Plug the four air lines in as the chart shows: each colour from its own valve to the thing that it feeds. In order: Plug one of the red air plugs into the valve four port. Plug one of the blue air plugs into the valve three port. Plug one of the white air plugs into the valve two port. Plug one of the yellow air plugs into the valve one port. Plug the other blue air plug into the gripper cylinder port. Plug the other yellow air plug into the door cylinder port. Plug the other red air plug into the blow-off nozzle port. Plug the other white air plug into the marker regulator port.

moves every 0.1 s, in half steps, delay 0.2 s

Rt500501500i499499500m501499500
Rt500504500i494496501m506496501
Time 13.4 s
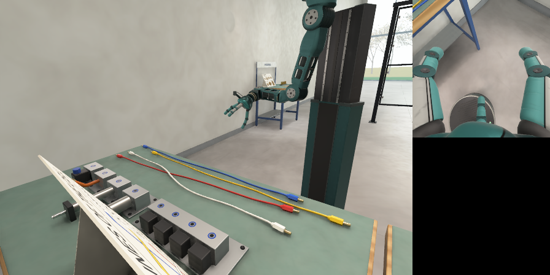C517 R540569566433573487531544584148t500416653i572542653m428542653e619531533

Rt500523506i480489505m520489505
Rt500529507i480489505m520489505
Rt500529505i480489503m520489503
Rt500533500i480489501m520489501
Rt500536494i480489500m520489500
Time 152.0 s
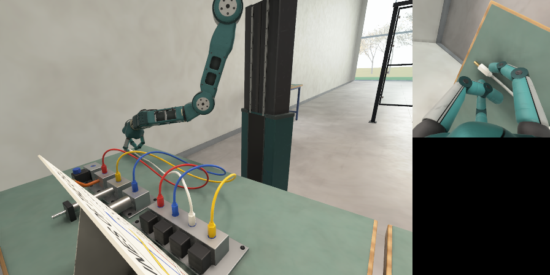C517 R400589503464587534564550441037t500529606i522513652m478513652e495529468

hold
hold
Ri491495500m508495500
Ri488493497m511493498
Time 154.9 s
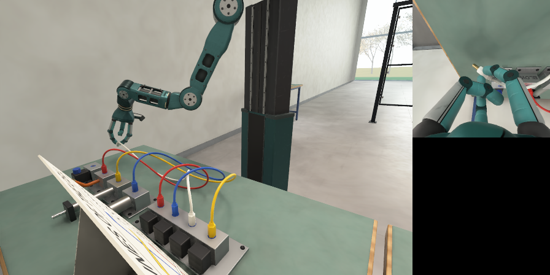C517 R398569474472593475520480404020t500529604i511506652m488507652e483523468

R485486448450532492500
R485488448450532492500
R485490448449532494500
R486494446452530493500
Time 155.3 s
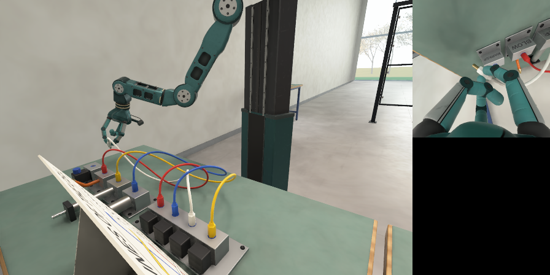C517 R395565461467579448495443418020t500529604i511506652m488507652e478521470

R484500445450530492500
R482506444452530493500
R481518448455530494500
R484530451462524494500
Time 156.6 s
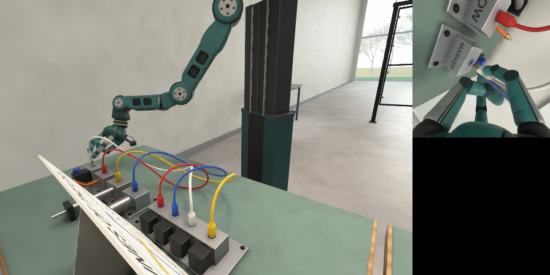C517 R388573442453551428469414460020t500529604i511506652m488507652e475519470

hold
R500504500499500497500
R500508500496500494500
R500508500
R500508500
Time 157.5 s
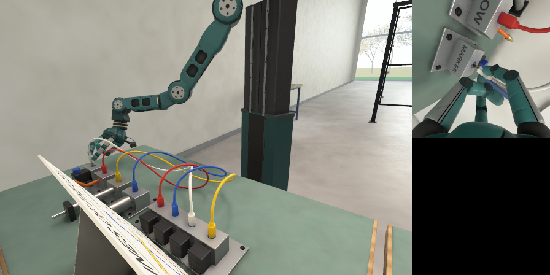C517 R388576442454551427467414461020t500529604i511506652m488507652e473517471

R499512502
R500514500
hold
hold
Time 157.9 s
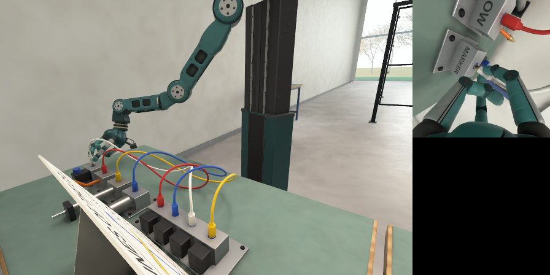C517 R388577442454550427467414461020t500529604i511506652m488507652e473517471

hold
hold
hold
hold
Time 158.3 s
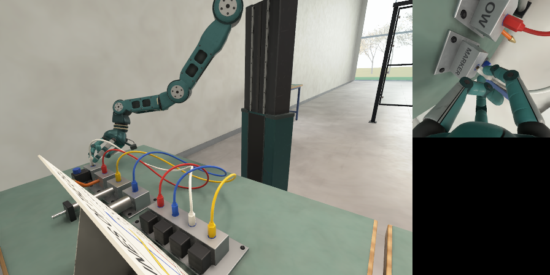C517 R388577442454550427467414461020t500529604i511506652m488507652e473517471

R500504500
hold
Rt500500502i508505500m492505500
Ri508505499m492505499
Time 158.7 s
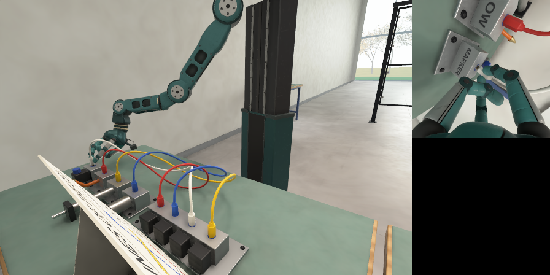C517 R388577442454550427467414461020t500529604i511506652m488507652e473517471

Rm492505499
Ri506504500m495503500
Rt500500498i501501501m500500501
Ri499499501m502499501
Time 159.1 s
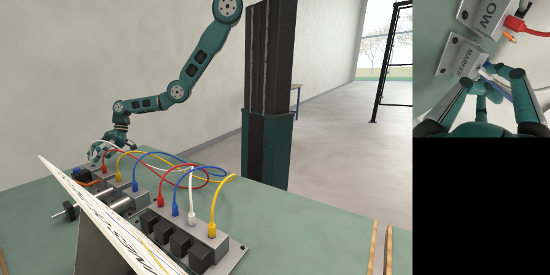C517 R388578442454551427467414461033t500529606i519511651m480512651e472517471

Rm503498501
hold
hold
Rt500500501
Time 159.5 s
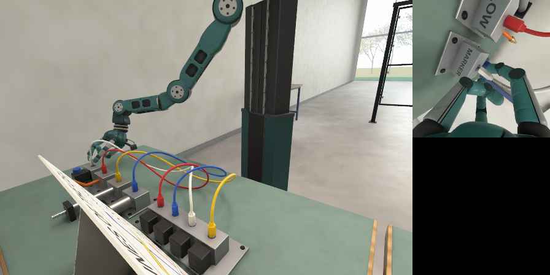C517 R388578442454551427467414461030t500529605i518510652m483510652e472517471

hold
Rt500500502
hold
R500496500
R501488498500496504500
R497482497504492508500
R495482492504490508500
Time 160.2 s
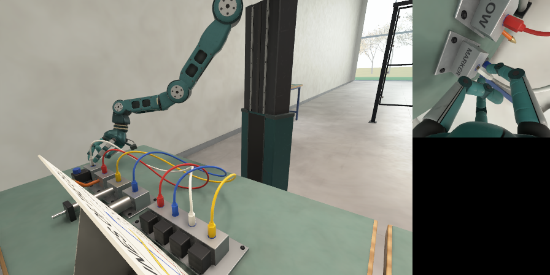C517 R388577442454550427468414461030t500529606i518510652m483510652e473517471

R495484492504492506500
R496492494
R499498497
hold
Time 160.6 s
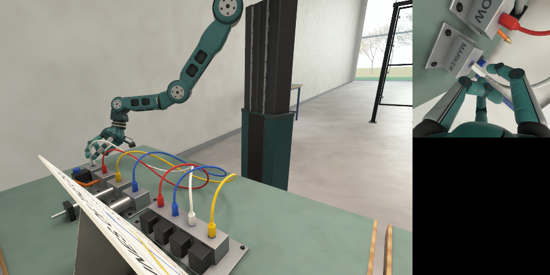C517 R387574441456550426474414457030t500529607i518510652m483510652e473517470

hold
Ri488493497m512493497
hold
Ri488493496m512493496
Ri487493494m513492494
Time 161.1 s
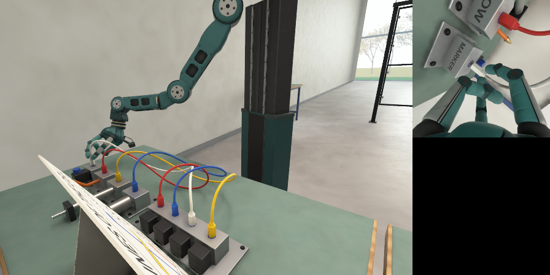C517 R387574441456550426474414457021t500529606i512507652m488507652e473517470

Ri487492494
hold
hold
Rt500500498
hold
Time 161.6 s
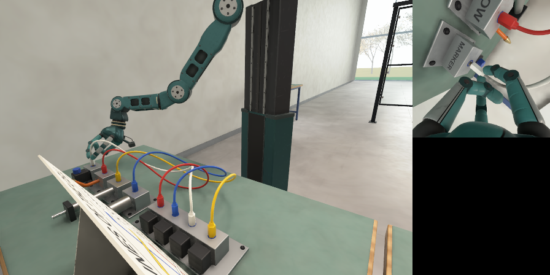C517 R387573441456550426474413457020t500529605i511506653m489506652e473517470

hold
R498504499
R498506499
R498510499
R498516499
R500518500
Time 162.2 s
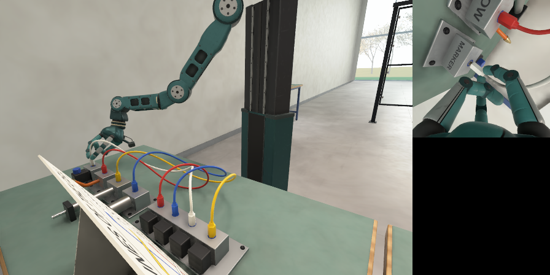C517 R387574441456550426475413457020t500529605i511506653m489506652e472517470

R502520501
R502522501
R500524500
R500522500t500500499
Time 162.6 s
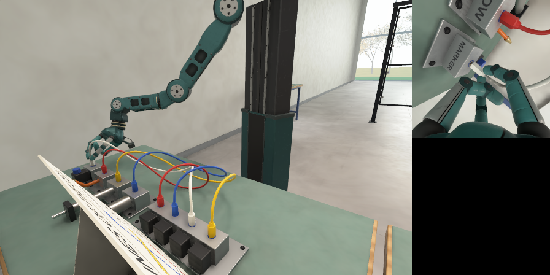C517 R387574441455549425475413458020t500529605i512507653m489506652e472516470

R500518500
hold
Rt500500501
hold
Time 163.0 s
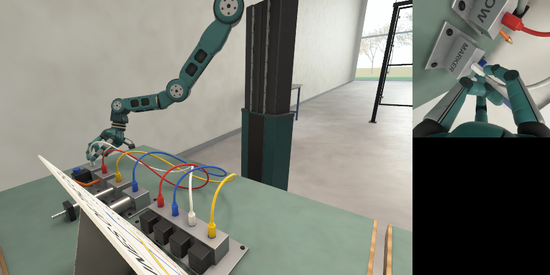C517 R387575441455549425475413458020t500529604i512507653m490506652e471516470

hold
R501510498
R503504499
R501500498
R500496500
R500496500
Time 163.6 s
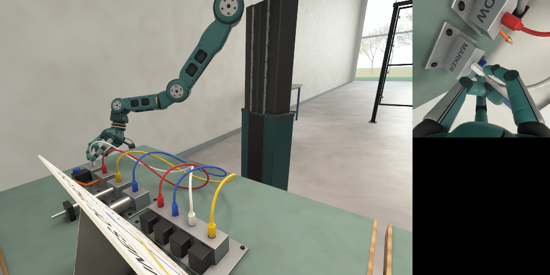C517 R387575441456550426475413457020t500529605i511507653m490506652e472517470

R500496500
hold
R500496500
hold
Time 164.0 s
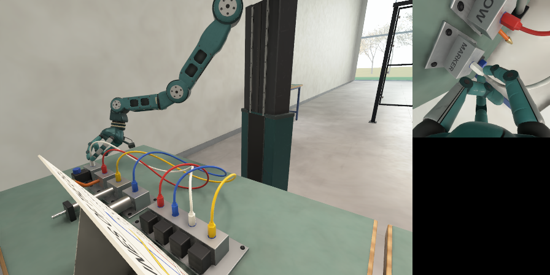C517 R387575441456551426474414457019t500529605i511506653m490506652e472517470

Rt500500501
Rt500500502
hold
R500496500
R500494500
hold
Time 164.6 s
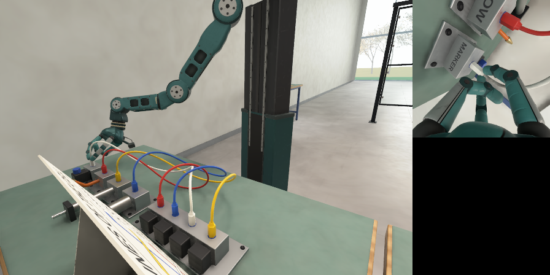C517 R387575441456551426474414457019t500529607i511506653m490506652e472517470

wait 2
Rt500500498i508505499m492505499
Rt500500499
Ri508505499
R504502501t500500501i510506501m489506501
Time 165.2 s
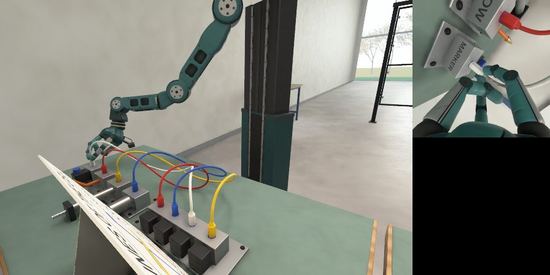C517 R386574441456550426474413457022t500529606i513507652m488507651e472517470

Ri505503501m494504501
Rm496502501
hold
hold
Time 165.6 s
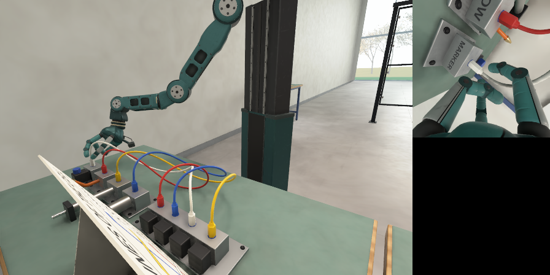C517 R387574441456550426474414457037t500530606i522513652m478513652e472517470

hold
hold
hold
hold
R500502500
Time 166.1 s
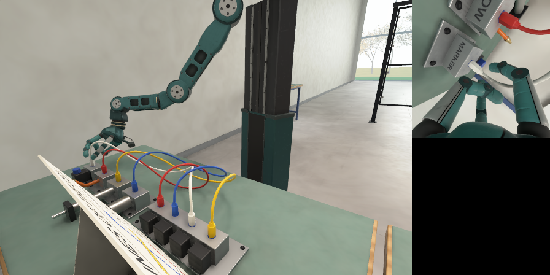C517 R387574441456550426474414457038t500530606i522513652m478513652e472517470

R500504500
hold
hold
hold
R509496516
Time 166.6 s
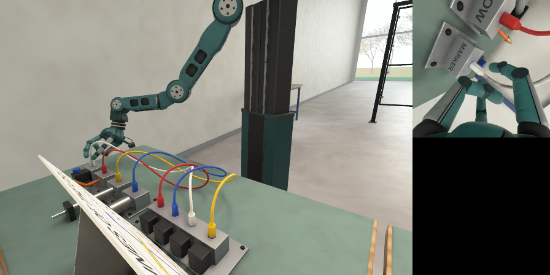C517 R387574441456550426474414457038t500530606i522513652m478513652e472517470

R521490536
R537474561
R547458575
R550444583
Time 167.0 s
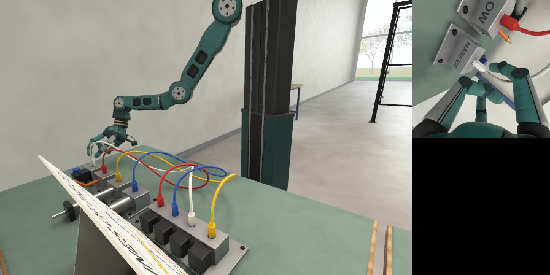C517 R392571449456550426474414457038t500530606i522513652m478513652e476519473

R547438575
R536446558
R524462539
R512482519
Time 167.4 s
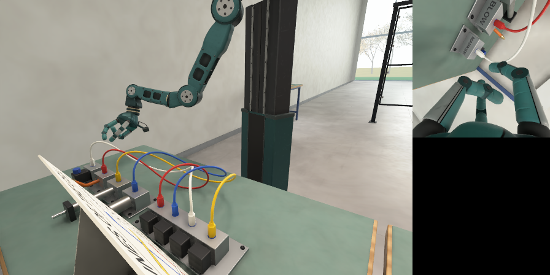C517 R400560463455550426474414457038t500529606i522513652m478513652e484523478

R504494508
hold
R500498500
hold
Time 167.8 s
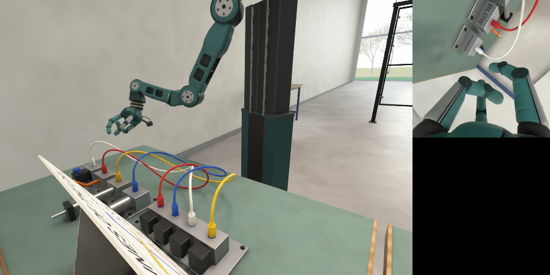C517 R401558465456550426474414457038t500530606i522513652m478513652e484523479

hold
hold
hold
Rt500490520i513507501m487508501
Rt500483529
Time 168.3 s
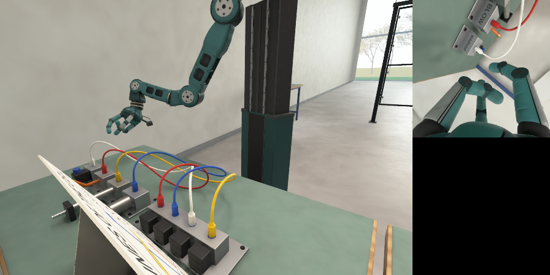C517 R402558465456550426474414457038t500529606i522513652m478513652e484523479

Rt500481527i513508501m487508501
Rt500482516i513508499m487508499
Rt500480513i511506499m489506499
Rt500483508
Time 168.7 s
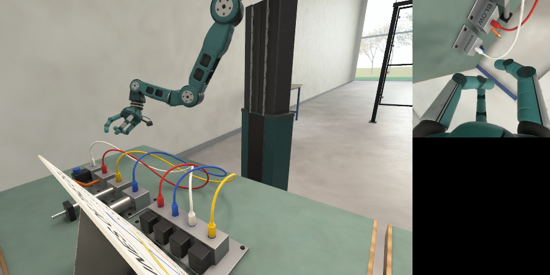C517 R402558465456550426474414457046t500512636i535520653m464521653e484523479

Rt500488503
Rt500488502
Rt500488501
Rt500486502
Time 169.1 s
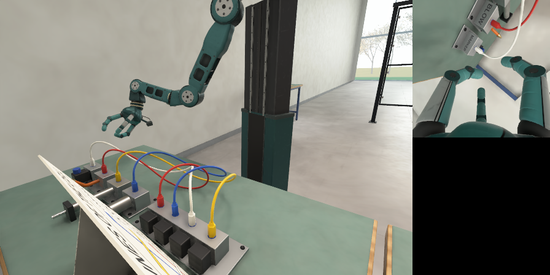C517 R401558465456550426474414457057t500492645i544526652m455526652e484523479

Rt500474507
Rt500472506
Rt500473503
hold
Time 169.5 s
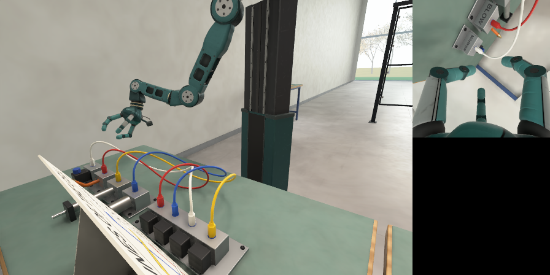C517 R402558465456550426474414457073t500469651i545526652m455526652e484523479

hold
Rt500498500
hold
hold
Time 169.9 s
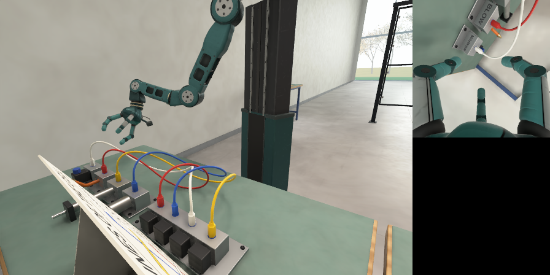C517 R401558465456550426474414457087t500448652i545526652m455526652e484523479

hold
hold
hold
hold
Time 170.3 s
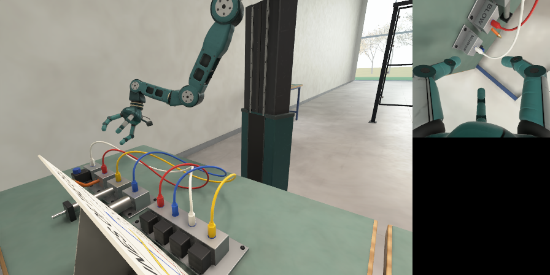C517 R401558465456550426474414457087t500448652i545526652m455526652e484523479

hold
hold
hold
hold
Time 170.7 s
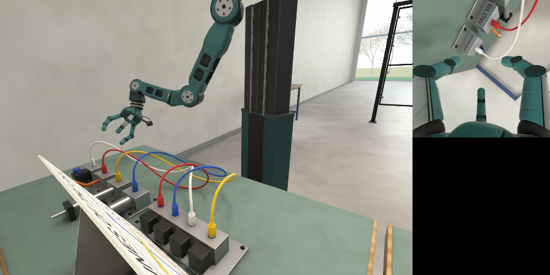C517 R401558465456550426474414457087t500448652i545526652m455526652e484523479

done
